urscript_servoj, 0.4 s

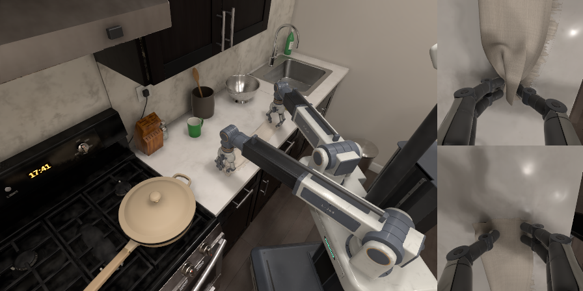R joints 82 90 107 -1 -91 144, 120 -689 19, -2 2 -100, -70 71 3, 34, tips 0 -26 145, 12 25 147, -12 25 147. L joints -51 90 231 0 -87 5, 473 -343 17, 4 -4 -100, -70 71 -5, 17, tips 0 16 145, 12 -18 146, -12 -18 146. Torso joints 665. Camera 610 447 952, -9 -71 -69, -99 11 2
servoj([1.4290, 1.5766, 0.107, -0.0170, -1.5949, 2.5076]) # right
rq_move(187) # right
set_thumb([0.000, -0.026, 0.145]) # right
set_index([0.012, 0.025, 0.147]) # right
set_middle([-0.012, 0.025, 0.147]) # right
servoj([-0.8817, 1.5724, 0.231, -0.0028, -1.5191, 0.0927]) # left
rq_move(220) # left
set_thumb([0.000, 0.016, 0.145]) # left
set_index([0.012, -0.018, 0.146]) # left
set_middle([-0.012, -0.018, 0.146]) # left
set_torso([0.665])

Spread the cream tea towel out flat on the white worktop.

servoj([1.4300, 1.5989, 0.107, -0.0172, -1.6171, 2.5062]) # right
rq_move(186) # right
set_thumb([0.000, -0.026, 0.146]) # right
servoj([-0.8819, 1.5762, 0.235, -0.0036, -1.5239, 0.1016]) # left
rq_move(52) # left
set_thumb([0.000, 0.064, 0.144]) # left
set_index([0.012, -0.056, 0.146]) # left
set_middle([-0.012, -0.057, 0.146]) # left
